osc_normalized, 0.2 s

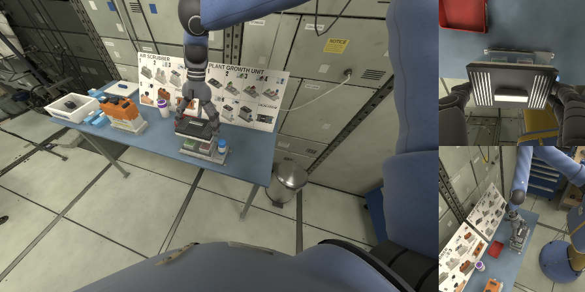R 589 79 165, -24 9 -97, -35 -94 1, 150, tips 0 -88 177, 15 84 178, -15 84 178. Camera 133 -5 576, 64 -1 -77, -2 -100 0

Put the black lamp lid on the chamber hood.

[0.000, 0.001, -0.009, 0.000, 0.000, 0.000, -0.87, 0.000, -0.158, -0.037, 0.000, 0.113, -0.025, 0.000, 0.113, -0.026]
